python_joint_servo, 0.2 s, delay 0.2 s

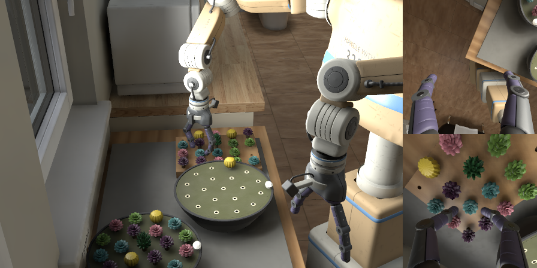R joints 83 59 -123 94 -51 -6 14, 325 -438 73, 0 0 -100, -34 94 0, 43, tips 0 -30 146, 0 29 147. L joints 117 24 -120 95 -69 22 -111, 419 232 299, 0 0 -100, 0 -100 0, 126, tips 0 75 146, 0 -74 147. Torso joints 631. Base. Camera 956 805 982, -39 -76 -53, -88 47 -2
right.servo_j([1.446, 1.029, -2.146, 1.638, -0.883, -0.111, 0.239])
right.gripper.move(0.043)
right.move_thumb(0.000, -0.030, 0.146)
right.move_index(0.000, 0.029, 0.147)
left.servo_j([2.043, 0.422, -2.102, 1.666, -1.205, 0.392, -1.939])
left.gripper.move(0.126)
left.move_thumb(0.000, 0.075, 0.146)
left.move_index(0.000, -0.074, 0.147)
torso.move(0.631)
base.move(0.000, 0.000, 0.000)

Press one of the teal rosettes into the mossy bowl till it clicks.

right.servo_j([1.422, 1.013, -2.146, 1.615, -0.862, -0.111, 0.235])
